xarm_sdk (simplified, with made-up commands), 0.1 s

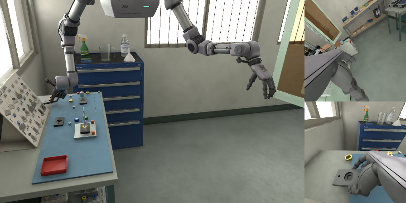R -269 -433 51, -26 -46 -85, -84 54 -4, 28, tips 12 15 124, 23 73 126, 5 44 65, -12 42 57, -27 39 52. L 592 425 269, 0 0 -100, -100 0 0, 96, tips 15 12 123, 26 -105 124, 5 -106 125, -16 -106 122, -40 -102 103. Base. Camera 1296 -595 703, -79 46 -41, 49 87 3
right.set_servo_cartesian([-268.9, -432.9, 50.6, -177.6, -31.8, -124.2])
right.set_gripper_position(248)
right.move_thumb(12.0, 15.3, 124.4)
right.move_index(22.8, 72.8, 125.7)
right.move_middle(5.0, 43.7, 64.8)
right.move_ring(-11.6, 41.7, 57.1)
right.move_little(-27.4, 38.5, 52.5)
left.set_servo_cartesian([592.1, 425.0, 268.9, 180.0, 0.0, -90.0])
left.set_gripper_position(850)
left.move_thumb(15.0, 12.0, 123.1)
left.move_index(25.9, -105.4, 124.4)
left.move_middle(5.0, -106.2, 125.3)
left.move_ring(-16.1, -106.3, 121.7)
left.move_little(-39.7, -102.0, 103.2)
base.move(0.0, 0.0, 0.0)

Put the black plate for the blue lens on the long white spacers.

right.set_servo_cartesian([-226.2, -424.5, 79.0, -177.7, -33.3, -132.8])
right.set_gripper_position(118)
right.move_thumb(19.1, 45.2, 117.4)
right.move_index(20.8, 44.0, 116.5)
right.move_middle(5.0, 43.6, 63.8)
right.move_ring(-11.6, 42.5, 55.7)
right.move_little(-27.2, 38.8, 51.8)
left.set_servo_cartesian([592.5, 424.7, 269.0, 180.0, 0.0, -90.0])
base.move(-0.1, 0.0, 0.0)
